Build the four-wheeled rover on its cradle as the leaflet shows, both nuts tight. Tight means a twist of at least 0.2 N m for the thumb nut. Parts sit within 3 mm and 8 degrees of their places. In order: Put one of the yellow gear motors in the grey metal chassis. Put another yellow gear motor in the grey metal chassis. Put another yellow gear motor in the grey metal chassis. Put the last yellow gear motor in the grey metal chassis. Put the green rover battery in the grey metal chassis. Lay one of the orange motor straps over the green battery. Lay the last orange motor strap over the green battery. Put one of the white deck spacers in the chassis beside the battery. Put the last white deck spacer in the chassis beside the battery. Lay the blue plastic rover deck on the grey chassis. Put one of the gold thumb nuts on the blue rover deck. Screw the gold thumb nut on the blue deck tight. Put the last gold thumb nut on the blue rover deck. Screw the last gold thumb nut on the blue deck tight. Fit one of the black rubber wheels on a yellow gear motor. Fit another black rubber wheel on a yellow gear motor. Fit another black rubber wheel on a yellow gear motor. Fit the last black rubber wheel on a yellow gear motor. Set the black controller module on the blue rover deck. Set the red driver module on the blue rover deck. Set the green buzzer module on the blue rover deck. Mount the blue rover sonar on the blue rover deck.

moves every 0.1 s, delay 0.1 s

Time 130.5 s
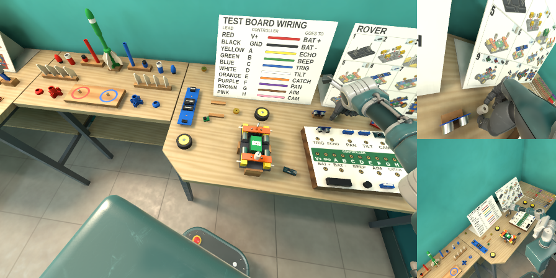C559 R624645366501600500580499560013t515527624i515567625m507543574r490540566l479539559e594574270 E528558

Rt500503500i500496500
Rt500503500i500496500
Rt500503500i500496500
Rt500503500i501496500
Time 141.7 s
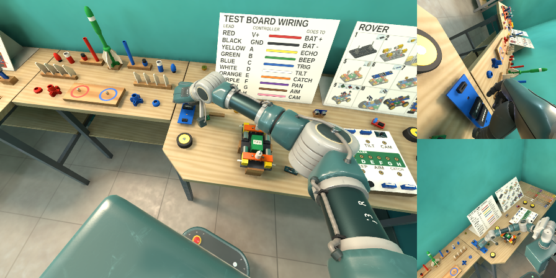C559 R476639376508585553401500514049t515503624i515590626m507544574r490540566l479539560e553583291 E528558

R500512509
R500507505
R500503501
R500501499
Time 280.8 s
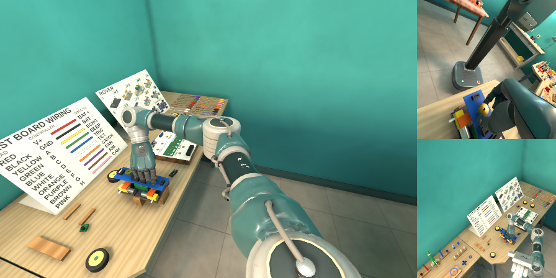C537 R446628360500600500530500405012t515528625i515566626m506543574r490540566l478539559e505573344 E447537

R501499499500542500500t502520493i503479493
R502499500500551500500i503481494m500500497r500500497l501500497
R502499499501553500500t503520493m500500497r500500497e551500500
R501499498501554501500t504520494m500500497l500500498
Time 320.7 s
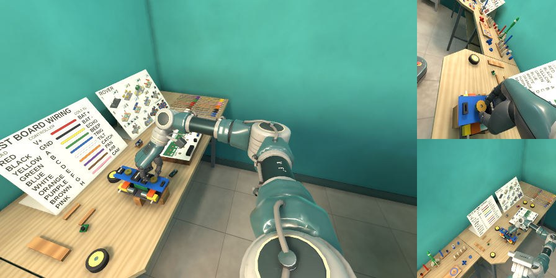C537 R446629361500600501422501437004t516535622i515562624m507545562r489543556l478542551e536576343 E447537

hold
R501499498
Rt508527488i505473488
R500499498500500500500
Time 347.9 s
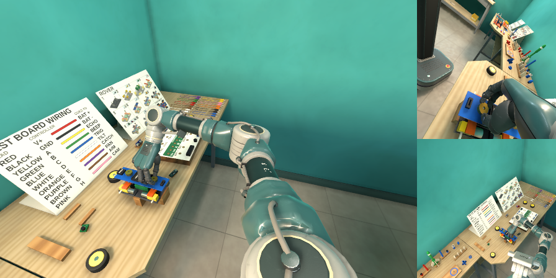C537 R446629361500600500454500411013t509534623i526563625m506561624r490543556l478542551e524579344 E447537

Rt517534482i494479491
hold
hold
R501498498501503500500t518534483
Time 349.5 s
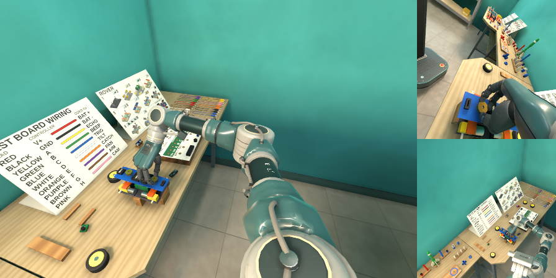C537 R446629361500600500447500415011t513534623i529563625m505557622r490543556l478542551e527579344 E447537

Rt513530486i489477490m500492496
R502499497501497500500t507513496i491492498m500497499
R503499497501492500500t500499500i498501500m500501500
R503499497500488500500i501501500
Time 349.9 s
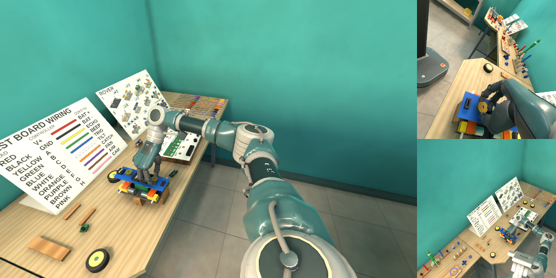C537 R446629361500600500450500413012t513533623i529564625m504556622r490543556l478542551e526579344 E447537

R502500498500485499500t500499500i501501500m500502500
R502500498500483499500t501499500i500502500m500503500
R502499497500481500500t501495500i500503500m500506501r500500501
R503499497500478500500t501493500i498505499m501512502r500497503l500499501
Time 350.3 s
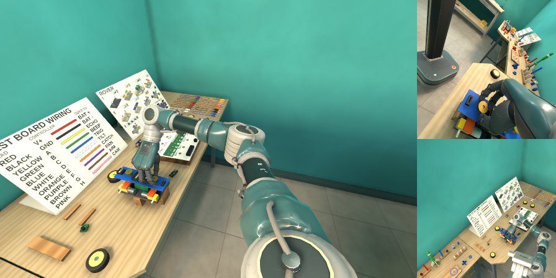C537 R447629361500600500470500405017t513531623i531567625m504558622r490543556l478542551e521579344 E447537

R503499497500475499500t501494501i496503500m502513503r500498506l500498505
R501499498500482499500t501497501i496501500m503510502r500499504l500499504
Ri496499501m502502502r500500503l500499503
Ri497499500m500497500r500500502l501498503
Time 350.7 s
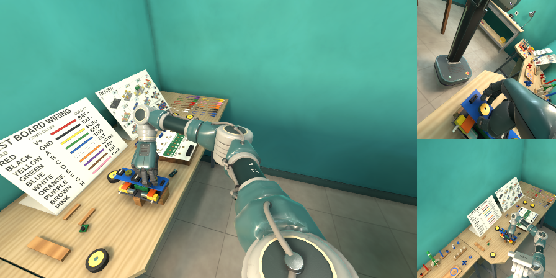C537 R447629361500600500498500400032t514524624i527570625m506573625r490541561l478540555e513579344 E447537

Rr500500502l501499503
Rr500500502
Rr500500502
Rr500500502l500500502
Rr500500502
Rt500501500i500499500m500499500
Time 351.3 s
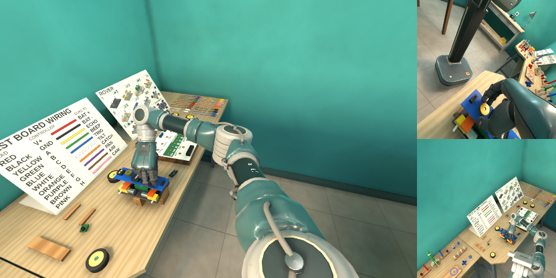C537 R447629360500600500498500400030t515524624i524569625m506570625r490540565l479539559e512579344 E447537

R500500498t500505500i500496500m500496500
Rm500496500
Rt500505500i500496500m500496500
R501500498t500504500i500496500m500496500
Rt500504500i500495500m501500500
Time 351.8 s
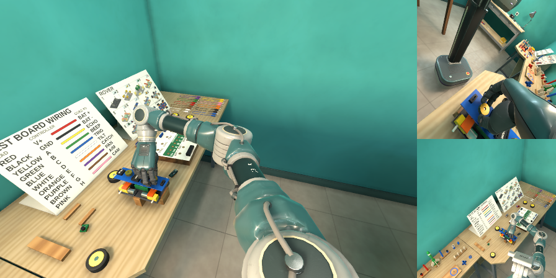C537 R447629360500600500498500400022t515529624i524565625m506566625r490540566l479539560e512579344 E447537

Rt501511497i499496499m500496498r500500499l500501499
Rt503526490i498489496m499488495r500500497l501500498
Rt505538482i497483493m499482492l501500497
Rt505537482i497482493m499482492r500500497l501500497
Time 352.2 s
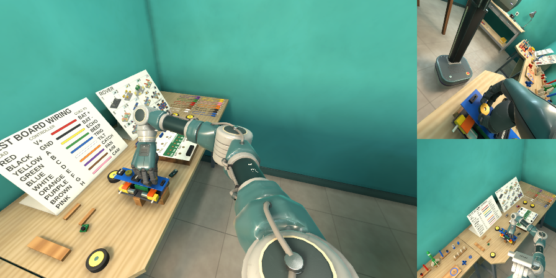C537 R447629360500600500498500400018t515531624i524563625m506564625r490540565l479539559e513579344 E447537

Rt505537481i496481492m500481491r500500497
R500499498500503500500r500500497l501500498
R500499498500508500500r500500497l500500498
R501499498500511500500
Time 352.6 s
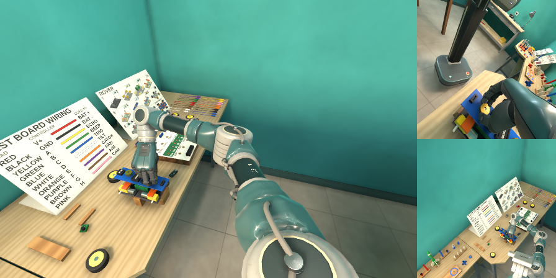C537 R447629360500600500496500400016t514532624i523563625m507564625r490540561l479539556e513579344 E447537

R501499498500512500500t506538481r500501497l500500498
R500499498501512500500e511497501
R500499498501512501500
R500499498500512501500t510538481i498482493m497480491r499501499l500501499
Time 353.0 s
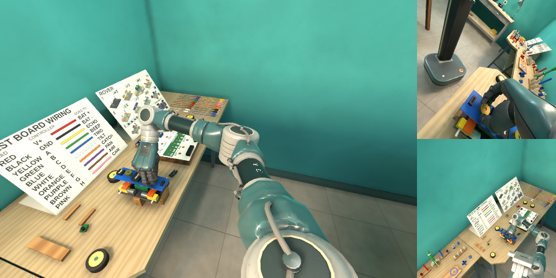C537 R447629360501600500479500402016t511532624i523562625m508564625r491541558l479539553e517579344 E447537

R499499499500512500500
R499499499500512500500t513538481m498479490r499501499l500501499
R500499499500512500500
R500499498500512500500
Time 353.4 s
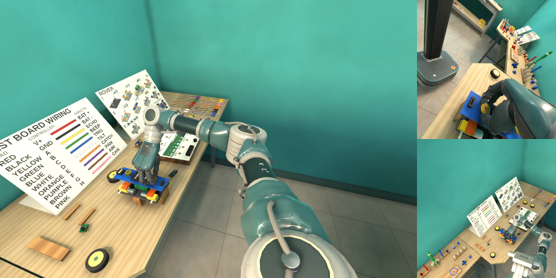C537 R447629360500600500463500407014t510533623i526561624m504563625r490542557l478540552e522579344 E447537

R500499498500512500500t514537481m500481491r500501499l500501499
R500499498500508501500
R500499498501504501500
Rt517536481i494483493
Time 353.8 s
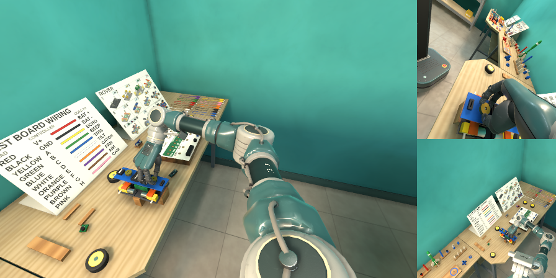C537 R447629360500600500449500414013t508534623i526560624m503563625r490543556l478541551e526579344 E447537

hold
R499499498500500500500t516532485i495485494m502483492
R499499498500496500500t507514496i498493498m501493497
R499499499500490500500t500500499i501500500m499500500
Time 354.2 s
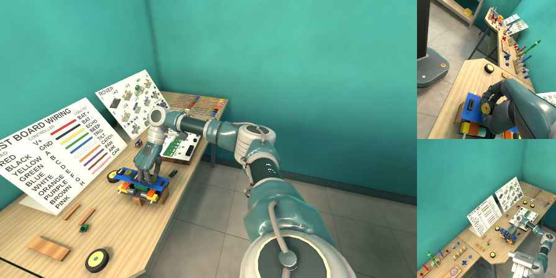C537 R447629360500600500449500414014t508534623i525561625m503563625r490543556l478541551e527579344 E447537

R499499498500485500500t500499500i501501500m499501500
R500499498501483500500t500499500i500502500m500502500
R500498499501483500500t500499500i500502500m500503500
R500497499500485500500t500497500i500504500m500505500
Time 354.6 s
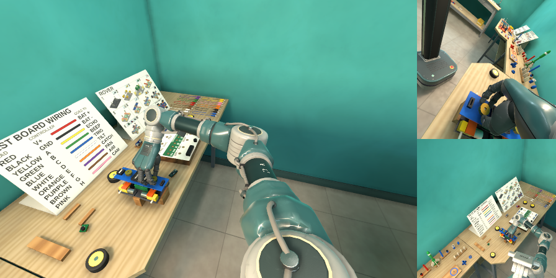C537 R447629360500600500466500406019t508530623i527563625m502565625r490543556l478541551e522580344 E447537

R500494499500488499500t504491500i499508500m502507500r500499502l501498503
R501490499500492499500t506492500i498506500m503505500r500498506l501498505
R501492498t505496501m503501501r500499505
R501496498t503499501i499501500
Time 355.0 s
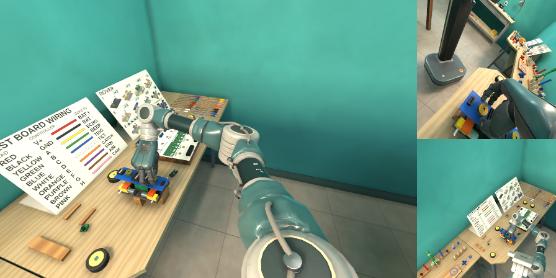C537 R447627360500600500483500401033t511523623i525570625m504572625r490541558l478540554e516579344 E447537

Rm501499500r500498503l500500502
Rr500498504
R500499499i499501500l500500502
R500492499e499494501
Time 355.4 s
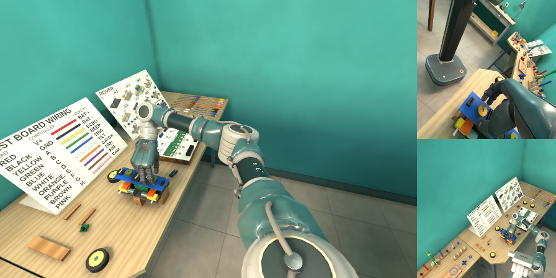C537 R447626360500600500484500401034t514522624i524571625m506571625r490539563l478539557e516579344 E447537

R500484498r500501501l501500502
R501481498t501500500r500501501
R500485498
R500491499
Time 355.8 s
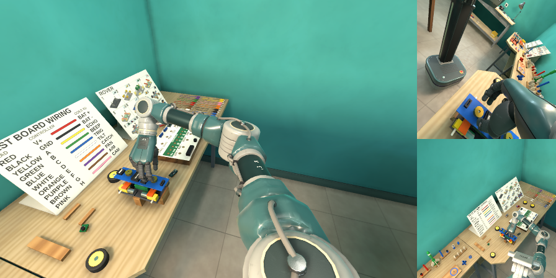C537 R447621360500600500484500401034t514522624i524572625m506571625r490540566l479539559e517576345 E447537

hold
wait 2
Ri500501501
Rt500494501i499508502m500494497
Rt500483502i497519502m499481482
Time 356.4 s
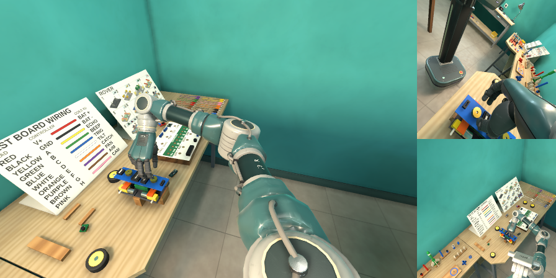C537 R447619360500600500484500401035t515522624i524573626m506571625r490540566l479539559e516575345 E447537

Rt500473500i494526499m499473462
Rt500473498i494524497m500484460
Ri495514497m501495474
Ri497506498m501498490
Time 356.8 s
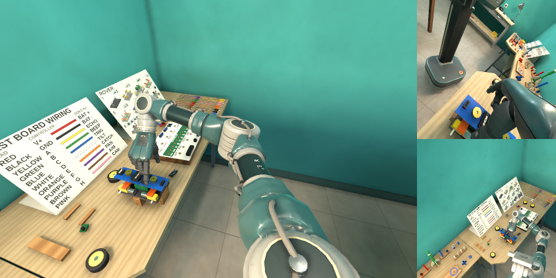C537 R447619360500600500484500401066t515493624i517603625m505545583r490540566l479539559e516575345 E447537

Rm501499494
hold
Rt500499500m500500497
R499498497t500508502i500498501
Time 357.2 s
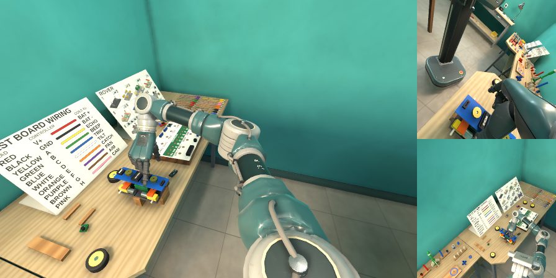C537 R447619360500600500484500401071t515488623i515604624m507544575r490540566l479539559e516575345 E447537

R492497489500506498500t500511502i500492501
R482496477499513494500t500509501i500488501
R471504463496523489500t500505500i500495500
R461514453494531486500t500504500i500496500e486509497
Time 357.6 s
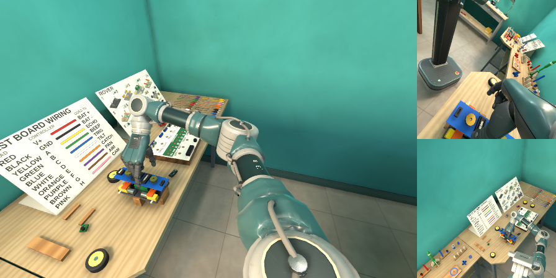C537 R442618354506600498471500404055t515498625i515593626m506543574r490540566l479539559e515576345 E447537

R459521450492536485500
R461524451489538486500t500513501i500486501m500500498r500500498l500500499
R463528452487538488500t500503500i500498500m500501500r501500500l500500501
R464530452486537490500t500511500i500491500m500500498r500500499l500500499
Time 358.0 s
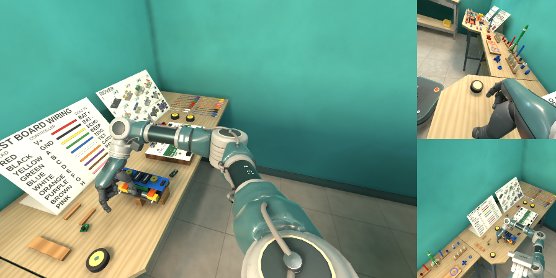C537 R426628333522595476426500432042t515507625i515585626m506543573r490540565l479539559e510581343 E447537

R468533453486535492500t500495499i500507499m500500501r500500501l500500501e500521494
R474535455487530495500e503520494
R485527468491520498500
R496517483496509500500
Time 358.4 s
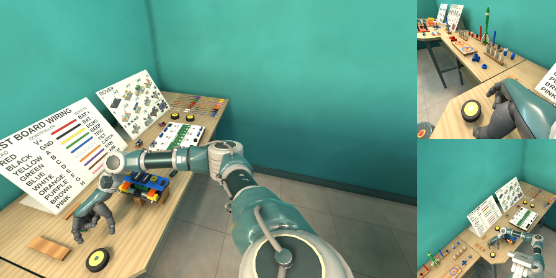C537 R413641313515585449404500472048t515504624i515590625m506543574r490540566l478539560e509590341 E447537

R500508494
R501503498t500499500
hold
hold
hold
